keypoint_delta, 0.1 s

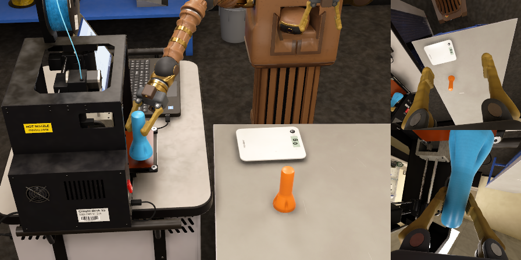R -178 1048 1356, -38 42 -82, 91 0 -42, 32. L 379 906 1685, 0 100 0, 100 0 5, 100. Camera 1260, -1 61 79, 100 1 0

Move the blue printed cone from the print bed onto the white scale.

R501491501503501498495501501 L500500500500500500500500500
